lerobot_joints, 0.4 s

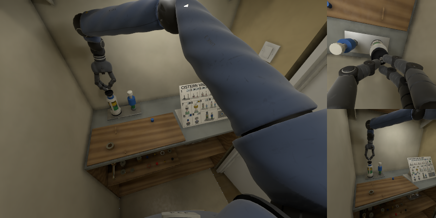R joints 109 -5 -113 63 -71 30 60, 885 218 1075, -1 11 -99, -18 98 11, 0, tips 0 -14 177, 15 12 178, -15 4 177. Torso joints 723. Camera 139 -16 1542, 70 -14 -70, -19 -98 0
{"j1.pos": 108.6, "j2.pos": -4.8, "j3.pos": -112.6, "j4.pos": 62.6, "j5.pos": -70.7, "j6.pos": 29.8, "j7.pos": 59.8, "grip.pos": 0, "thumb_x.pos": 0.0, "thumb_y.pos": -13.6, "thumb_z.pos": 176.6, "index_x.pos": 15.2, "index_y.pos": 11.8, "index_z.pos": 177.8, "middle_x.pos": -15.2, "middle_y.pos": 3.6, "middle_z.pos": 177.3, "t1.pos": 722.6}

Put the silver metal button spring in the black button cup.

{"j1.pos": 108.5, "j2.pos": -4.7, "j3.pos": -112.5, "j4.pos": 63.0, "j5.pos": -70.6, "j6.pos": 28.9, "j7.pos": 60.5, "grip.pos": 0, "thumb_x.pos": 0.0, "thumb_y.pos": -11.5, "thumb_z.pos": 175.2, "index_x.pos": 15.2, "index_y.pos": 8.6, "index_z.pos": 176.5, "middle_x.pos": -15.2, "middle_y.pos": 3.9, "middle_z.pos": 177.1, "t1.pos": 722.6}
